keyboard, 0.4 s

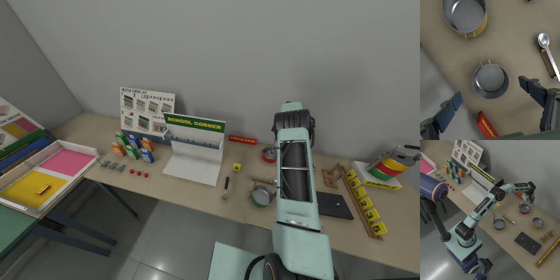R 404 646 611, 0 100 0, -50 0 -86, 132. Base. Camera 740, 0 69 73, 100 0 0

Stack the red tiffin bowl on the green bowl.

> f22 s1 x11
